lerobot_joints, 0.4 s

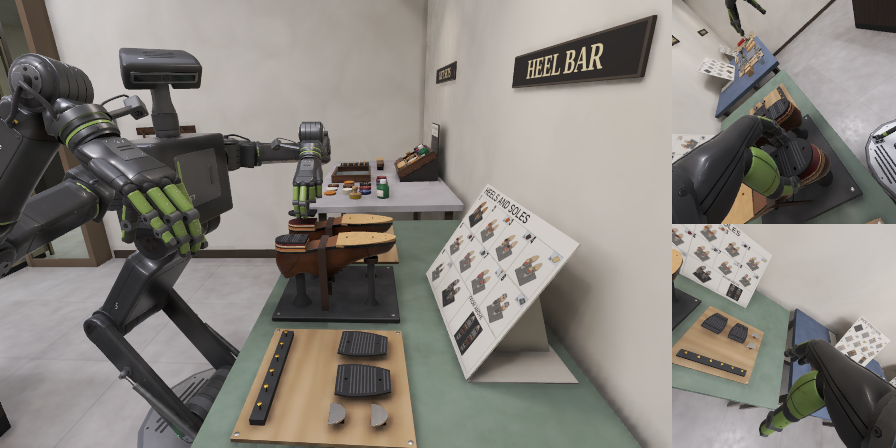R joints 46 76 1 107 79 -104 17, 399 -452 1122, 0 0 -100, 100 0 0, 96, tips 15 -12 123, 21 106 124, 4 106 125, -13 107 122, -28 104 102. L joints 83 44 -68 119 96 -69 -2, 383 50 1011, 0 -2 -100, -22 98 -2, 51, tips 15 -13 125, 24 -79 125, 7 -79 125, -10 -41 58, -21 -41 52. Torso joints 380. Base. Camera 771 -802 1285, -31 89 -32, 95 32 -4
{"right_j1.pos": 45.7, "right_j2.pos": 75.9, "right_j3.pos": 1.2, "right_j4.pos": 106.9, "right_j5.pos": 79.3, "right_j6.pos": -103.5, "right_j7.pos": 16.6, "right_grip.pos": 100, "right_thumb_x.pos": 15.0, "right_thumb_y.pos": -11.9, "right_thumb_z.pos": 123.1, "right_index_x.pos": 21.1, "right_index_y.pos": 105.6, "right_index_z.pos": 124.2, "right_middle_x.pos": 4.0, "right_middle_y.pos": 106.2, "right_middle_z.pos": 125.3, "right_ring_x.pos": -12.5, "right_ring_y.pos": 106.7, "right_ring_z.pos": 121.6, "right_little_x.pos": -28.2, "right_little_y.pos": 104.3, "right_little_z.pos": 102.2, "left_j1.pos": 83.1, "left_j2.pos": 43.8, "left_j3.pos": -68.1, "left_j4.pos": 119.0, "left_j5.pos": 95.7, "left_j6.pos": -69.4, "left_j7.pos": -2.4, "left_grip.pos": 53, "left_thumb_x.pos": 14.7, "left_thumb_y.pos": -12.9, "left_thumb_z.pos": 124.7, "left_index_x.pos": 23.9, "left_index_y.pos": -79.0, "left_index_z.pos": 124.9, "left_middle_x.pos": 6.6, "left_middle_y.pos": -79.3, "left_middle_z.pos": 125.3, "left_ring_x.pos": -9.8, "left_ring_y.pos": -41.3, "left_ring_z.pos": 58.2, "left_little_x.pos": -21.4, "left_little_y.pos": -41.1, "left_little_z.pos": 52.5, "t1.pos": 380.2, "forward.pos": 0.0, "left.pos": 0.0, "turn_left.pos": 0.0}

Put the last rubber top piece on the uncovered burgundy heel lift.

{"right_j1.pos": 45.7, "right_j2.pos": 75.9, "right_j3.pos": 1.2, "right_j4.pos": 106.8, "right_j5.pos": 79.3, "right_j6.pos": -103.5, "right_j7.pos": 16.5, "right_grip.pos": 100, "right_thumb_x.pos": 14.9, "right_thumb_y.pos": -11.9, "right_thumb_z.pos": 123.1, "right_index_x.pos": 21.1, "right_index_y.pos": 105.6, "right_index_z.pos": 124.3, "right_middle_x.pos": 3.9, "right_middle_y.pos": 106.2, "right_middle_z.pos": 125.3, "right_ring_x.pos": -12.6, "right_ring_y.pos": 106.7, "right_ring_z.pos": 121.6, "right_little_x.pos": -28.2, "right_little_y.pos": 104.3, "right_little_z.pos": 102.2, "left_j1.pos": 81.8, "left_j2.pos": 43.8, "left_j3.pos": -68.7, "left_j4.pos": 119.4, "left_j5.pos": 94.2, "left_j6.pos": -68.3, "left_j7.pos": -2.4, "left_grip.pos": 38, "left_thumb_x.pos": 15.0, "left_thumb_y.pos": -20.0, "left_thumb_z.pos": 123.7, "left_index_x.pos": 23.7, "left_index_y.pos": -75.5, "left_index_z.pos": 124.5, "left_middle_x.pos": 6.5, "left_middle_y.pos": -76.4, "left_middle_z.pos": 124.7, "left_ring_x.pos": -9.9, "left_ring_y.pos": -41.4, "left_ring_z.pos": 58.1, "left_little_x.pos": -21.0, "left_little_y.pos": -41.1, "left_little_z.pos": 52.3, "t1.pos": 380.0, "forward.pos": -0.1, "left.pos": 0.1, "turn_left.pos": 0.0}
